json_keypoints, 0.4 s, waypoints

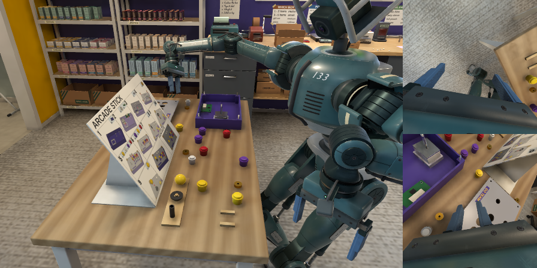R 465 -492 121, 3 63 -78, 79 46 41, 30. L 308 409 119, 0 0 -100, 42 -91 0, 110. Base. Camera 646 730 572, -21 -85 -49, -97 25 0
{"right": {"points": [460.6, -567.1, 214.7, 445.1, -503.4, 111.2, 484.4, -480.4, 131.5]}, "left": {"points": [307.9, 409.0, 239.0, 335.4, 350.2, 118.9, 281.0, 468.2, 119.0]}, "base": [0.0, 0.0, 0.000]}

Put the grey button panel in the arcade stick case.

{"right": {"points": [492.0, -531.8, 212.9, 480.3, -489.4, 98.5, 528.2, -479.3, 108.2]}, "left": {"points": [307.8, 409.0, 239.0, 335.3, 350.2, 119.0, 280.9, 468.2, 119.0]}}
